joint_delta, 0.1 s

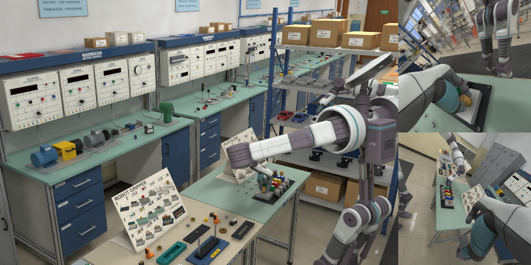R joints 108 74 -97 97 125 -72 -62, 597 -401 384, 0 0 -100, 17 99 0, 22, tips 24 29 133, 25 88 135, 9 54 92. L joints 69 66 -90 110 107 -58 -80, 444 253 68, -1 1 -100, 36 93 1, 0, tips 8 -43 153, 36 -68 156, 9 -56 87. Torso joints 559. Base. Camera -1104 1653 1169, 81 -49 -34, -52 -86 0

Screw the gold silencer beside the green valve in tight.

R500499500499500500500501t500500500i500500500m500499500 L500498500498499501499500t495501500i505498499m500500500 B500500500
